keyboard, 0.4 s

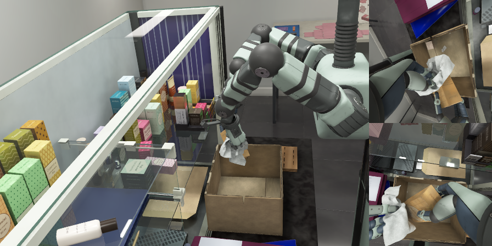R 102 751 1275, 23 68 -70, -57 67 47, 38, tips 14 13 105, 17 64 106, 3 64 105, -11 63 103. L 95 727 1207, -10 61 78, -50 -71 50, 0, tips 7 -39 103, 18 -39 104, 3 -46 109, -10 -38 103. Base. Camera 1093, -5 46 88, 99 11 0

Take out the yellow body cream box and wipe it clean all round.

R> d12 r5 s16 q27 j13 x15 L> d4 r16 w1 i14 e12 l6
